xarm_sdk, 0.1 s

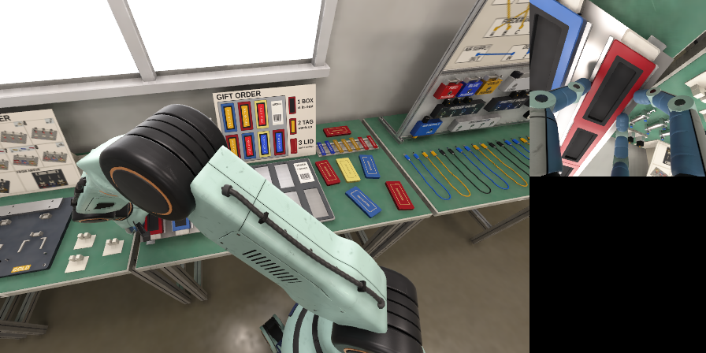R 536 296 901, 37 -16 -92, 39 92 0, 55, tips 0 -47 147, 21 20 144, -22 21 145. Base. Head -34 51. Camera 35 168 1525, 53 -35 -77, -55 -83 0
arm.set_servo_cartesian([536.2, 296.0, 900.5, -180.0, 23.6, 156.9])
arm.set_gripper_position(327)
arm.move_thumb(0.0, -46.8, 146.9)
arm.move_index(21.3, 20.0, 143.5)
arm.move_middle(-21.7, 20.8, 145.0)
base.move(0.0, 0.0, 0.0)
head.move(-33.7, 50.8)

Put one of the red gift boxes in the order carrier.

arm.set_servo_cartesian([536.9, 295.1, 898.7, -179.8, 23.7, 157.0])
arm.set_gripper_position(381)
arm.move_thumb(0.0, -51.8, 146.9)
arm.move_index(27.3, 22.0, 144.5)
arm.move_middle(-27.7, 22.8, 145.0)
base.move(0.1, 0.0, 0.0)
